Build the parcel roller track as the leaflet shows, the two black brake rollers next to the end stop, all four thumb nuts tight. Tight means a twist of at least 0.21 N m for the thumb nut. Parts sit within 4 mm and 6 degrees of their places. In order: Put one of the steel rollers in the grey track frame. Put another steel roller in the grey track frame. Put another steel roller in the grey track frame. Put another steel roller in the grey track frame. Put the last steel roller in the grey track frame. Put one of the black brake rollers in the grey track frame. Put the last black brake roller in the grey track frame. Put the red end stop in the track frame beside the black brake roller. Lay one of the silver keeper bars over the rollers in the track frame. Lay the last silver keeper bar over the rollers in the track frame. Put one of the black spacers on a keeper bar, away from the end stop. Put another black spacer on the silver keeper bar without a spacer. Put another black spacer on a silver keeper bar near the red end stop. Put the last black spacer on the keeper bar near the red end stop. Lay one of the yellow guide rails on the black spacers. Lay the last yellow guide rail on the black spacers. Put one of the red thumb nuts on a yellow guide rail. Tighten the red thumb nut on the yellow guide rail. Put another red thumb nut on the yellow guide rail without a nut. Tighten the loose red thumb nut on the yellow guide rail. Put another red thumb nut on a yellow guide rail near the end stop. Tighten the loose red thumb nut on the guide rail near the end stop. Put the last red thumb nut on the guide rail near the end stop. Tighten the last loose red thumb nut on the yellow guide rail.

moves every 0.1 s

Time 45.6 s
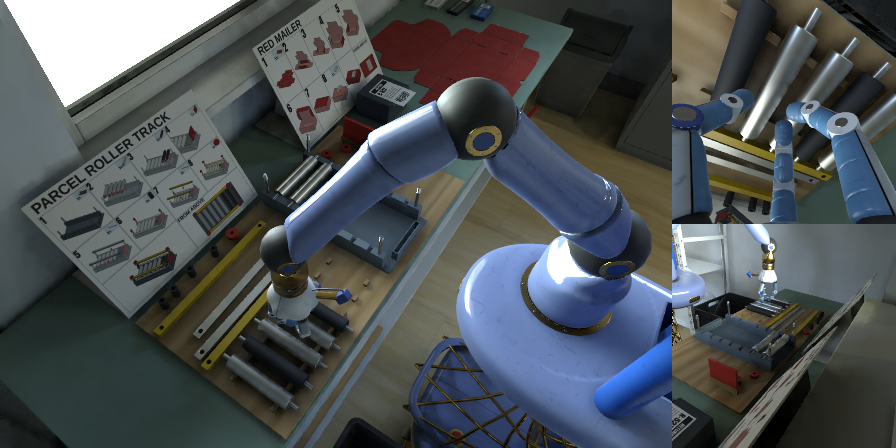C552 R479709347500600501443501418026t500461647i510506647m490506647e539592357

Rt500498500
Rt500497500
Rt500497500
Rt500498500
hold
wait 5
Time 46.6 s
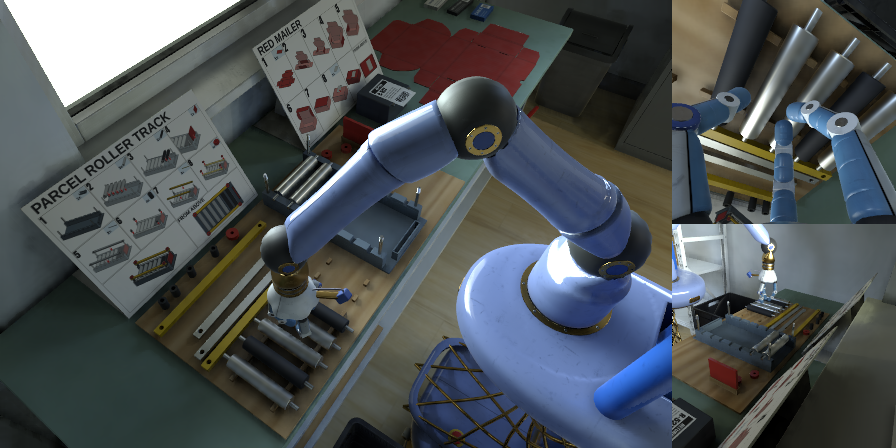C552 R479709347500600500443500418028t500457647i510506647m490506647e539592357

R500508500
R500516500
R500520499
R500519499
R500515500
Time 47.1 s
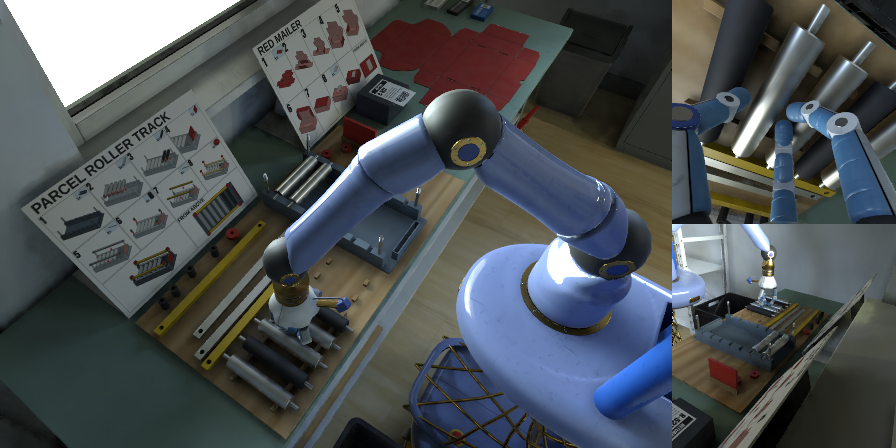C552 R479718347500600500443501418028t500457647i510506647m490506647e535597357

R500510501
R500505500
Rt500498500i500501500m500501500
R500502500i500502500
Rt500496500i500504500m499504501
